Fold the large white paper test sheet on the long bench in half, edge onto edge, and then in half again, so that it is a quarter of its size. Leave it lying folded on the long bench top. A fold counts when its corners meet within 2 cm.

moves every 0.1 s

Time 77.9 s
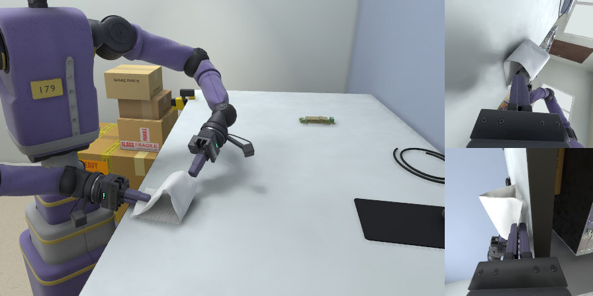C524 R460605420597515480486599503002e378572395 L482596433463551423479414453000e479549516

L500489500515498494500
L499490500515497494500
L499490500516497493500
L499490499516497493500
L500490499516496493500
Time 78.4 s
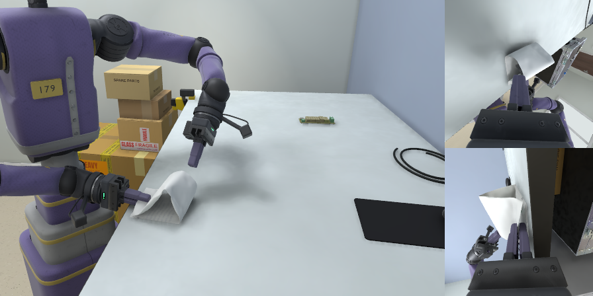C524 R460605420597515480486599503002e378572395 L482590433475576440472435429000e482541515

L500490499516496493500
L498491498516497494500
L496492496516497494500
L494493493516496494500
L493495490517495495500
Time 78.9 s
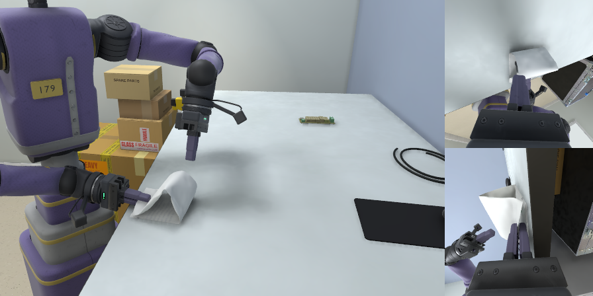C524 R460605420597515480486599503002e378572395 L481586430488593465472463411000e485543505

L491495489517496496500
L490495488516496496500
L490496488516496495500e502497458
L491495488516496495500e500493458
L491495490515496495500
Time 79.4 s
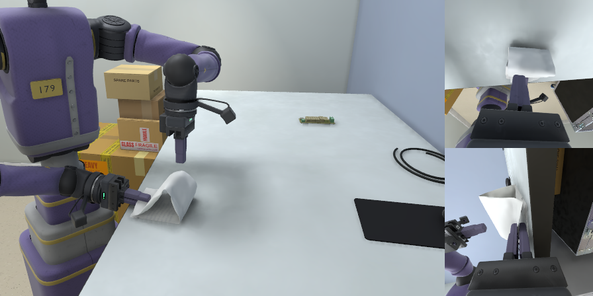C524 R460605420597515480486599503002e378572395 L477584424498600495478495403000e487543483

L494497494509497497500
L497498498503499499500
hold
hold
L496501496500500500540
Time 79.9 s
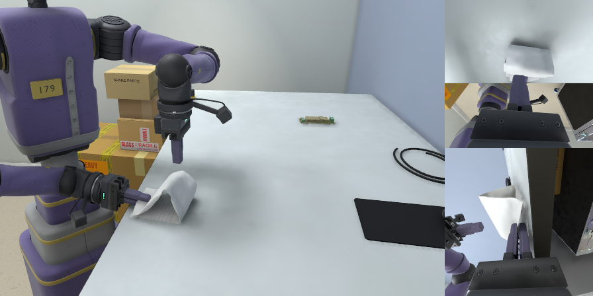C524 R460605420597515480486599503002e378572395 L476583422500600500479500402000e486542477

L494502491500500500540
L493502490500500500540
L493502490500500500540
L493502490500500500540
L494503491499500500527
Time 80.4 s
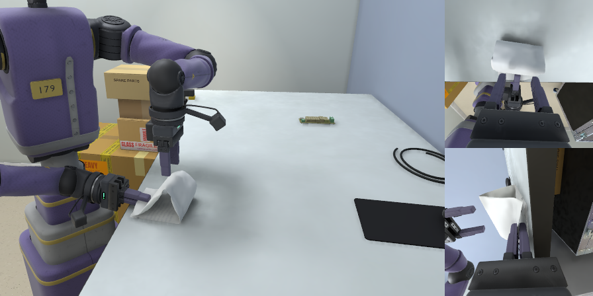C524 R460605420597515480486599503002e378572395 L472585417500600501480501402049e485543471

L495506493
L497508495
L500510496
L503511498
L505511500
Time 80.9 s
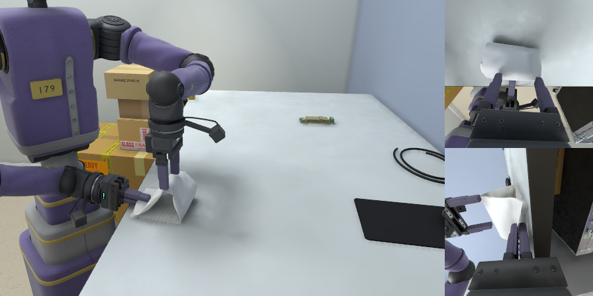C524 R460605420597515480486599503002e378572395 L473590414500600500480500402055e483545469

L505510500
L506510499
L506510499
L505510499
L504510500
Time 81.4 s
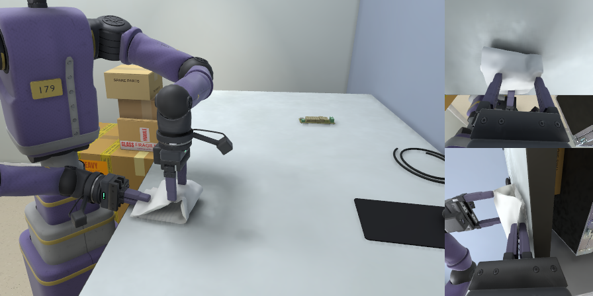C524 R460605420597515480486599503002e378572395 L476596413500600500480500402055e483548469

L502506500
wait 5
L499500500
hold
hold
L502499500
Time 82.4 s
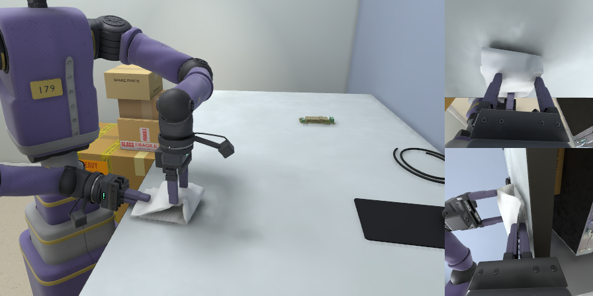C524 R460605420597515480486599503002e378572395 L477597413500600500480500402055e482548469

L506498499
L507500499
L506503499
L505506499
L504508499
